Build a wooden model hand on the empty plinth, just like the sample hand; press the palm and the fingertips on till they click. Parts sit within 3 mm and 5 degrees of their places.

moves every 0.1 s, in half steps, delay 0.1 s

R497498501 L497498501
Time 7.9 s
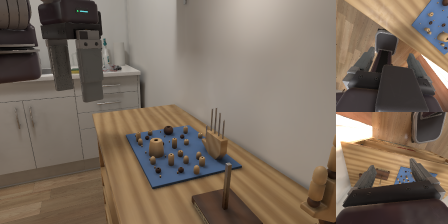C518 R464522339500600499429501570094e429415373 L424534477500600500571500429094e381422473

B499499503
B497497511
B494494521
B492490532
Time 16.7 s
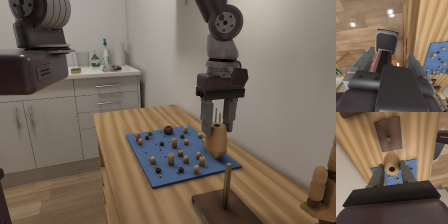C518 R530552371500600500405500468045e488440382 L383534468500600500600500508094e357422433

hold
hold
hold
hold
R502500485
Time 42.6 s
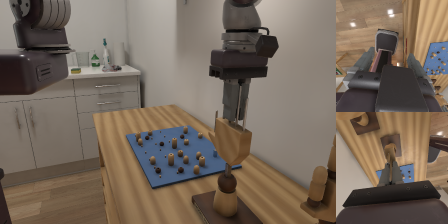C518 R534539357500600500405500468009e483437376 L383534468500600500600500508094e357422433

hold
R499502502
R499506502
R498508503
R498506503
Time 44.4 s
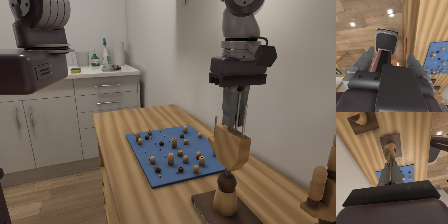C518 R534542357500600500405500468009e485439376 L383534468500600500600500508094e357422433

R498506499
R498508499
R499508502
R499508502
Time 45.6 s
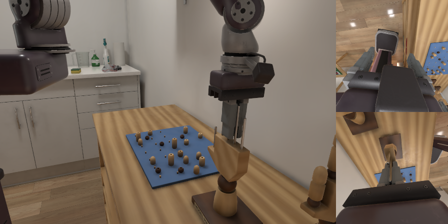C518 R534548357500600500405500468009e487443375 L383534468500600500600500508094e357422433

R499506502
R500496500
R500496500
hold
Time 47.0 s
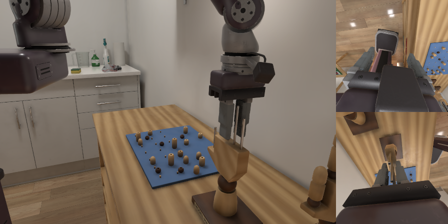C518 R534548357500600500405500468023e487442375 L383534468500600500600500508094e357422433

R496452502
R497426501 L497500501
R496410502
R495418509
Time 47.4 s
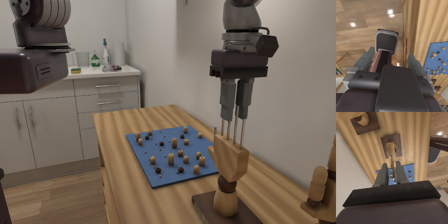C518 R534536358500600500405500469023e484436376 L383534468500600500600500508094e357422433

R491440523
R478476550
R463510571
R450534580502498501500
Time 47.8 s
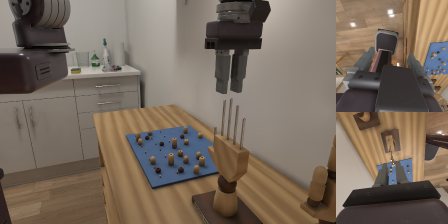C518 R531527365500600500405500468023e478428381 L383534468500600500600500508094e358422433

R443546576502498501503
R439556568
R437562563500498500500
R437568556500498500503
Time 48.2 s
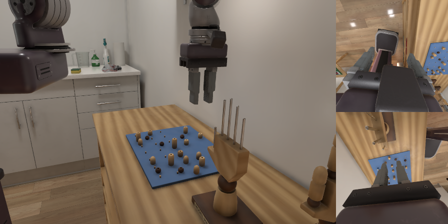C518 R519538381500600500405500468026e477426388 L383534468500600500600500508094e358422433

R437570551500498500505
R436576546
R439576540
R444580536
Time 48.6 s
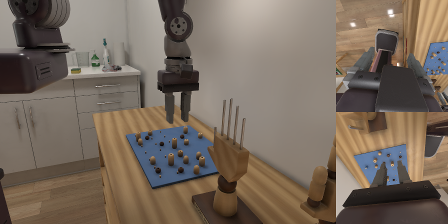C518 R506555392500600499406500466031e480431394 L383534468500600500600500508094e358422433

R447586531
R455590525500498500500
R462590517
R476574509
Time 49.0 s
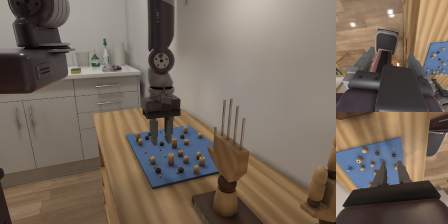C518 R496575399499600500406499466031e487446398 L383534468500600500600500508094e358422433

R486554504501500498500
R495528501
hold
hold
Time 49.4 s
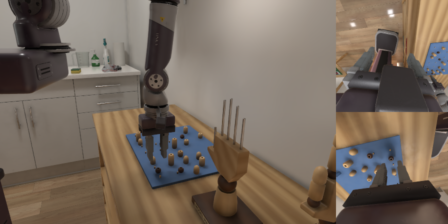C518 R493585400500600500406500466031e491458399 L383534468500600500600500508094e357422433

hold
R501510498
R501522498
R500534500
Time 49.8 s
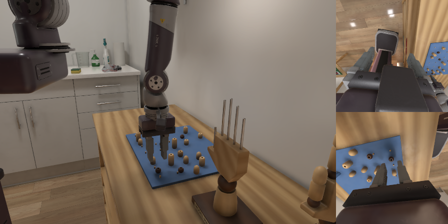C518 R493587400500600500406500465031e492459399 L383534468500600500600500508094e357422433

R500540500
R500536500
R498526499
R496512500
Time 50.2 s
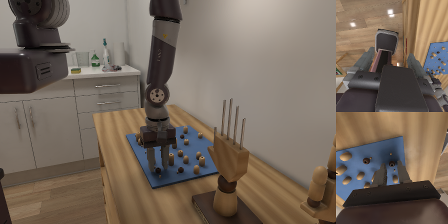C518 R494595400500600500406500465031e494467399 L383534468500600500600500508094e358422433

hold
hold
R498498499500500500469
hold
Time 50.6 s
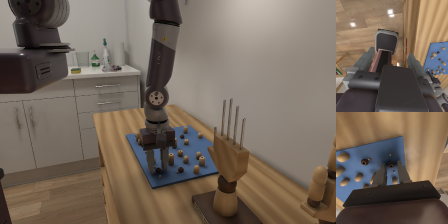C518 R493596400500600500406500465031e494469399 L383534468500600500600500508094e357422433

hold
hold
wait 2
R500480500
R501460498
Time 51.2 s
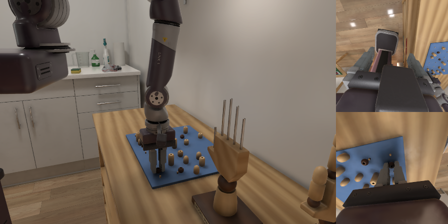C518 R493595400500600500406500466017e494469399 L383534468500600500600500508094e357422433

R508438495500504500500
R518422490500510500500
R529412482500514500500e488418486 Le498500499
R540412475499516502500e481422482
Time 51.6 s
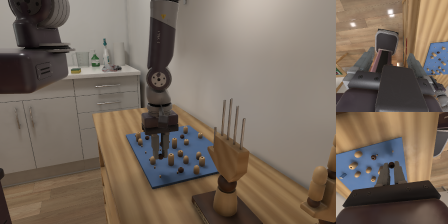C518 R497581398501600500405501470017e491457398 L383534468500600500600500508094e358422433

R548418470499516502500
R552424468500516500500
R554424464500516500500
R557428459501516503500
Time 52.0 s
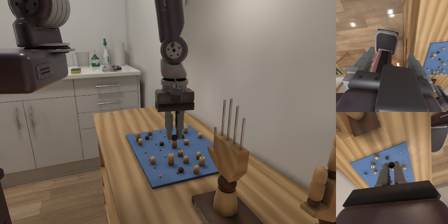C518 R507564392501600500402501481017e486441394 L383534468500600500600500508094e357422433

R561432455499516502500
R564438452500516500500
R563446449500516500500
R556458449500516500500
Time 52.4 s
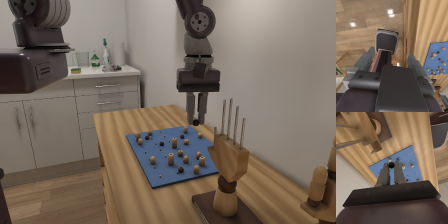C518 R520550382500600500400500493017e483434389 L383534468500600500600500508094e357422433

R543478458
R529496471
R514504485
hold
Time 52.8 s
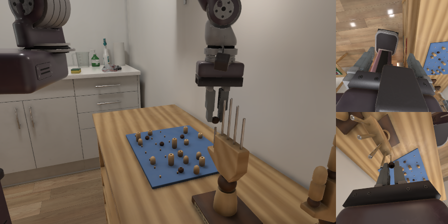C518 R529546374499600500400499499017e484436385 L383534468500600500600500508094e357422433

R498498499
hold
R497498501
R497502501
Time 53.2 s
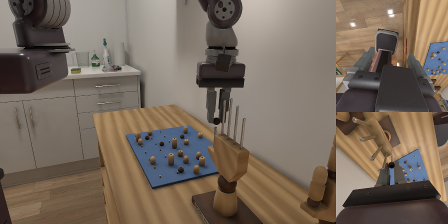C518 R529546373500600500400500499017e485436384 L383534468500600500600500508094e357422433

R496508502
R496508502
R497506501
R497504501
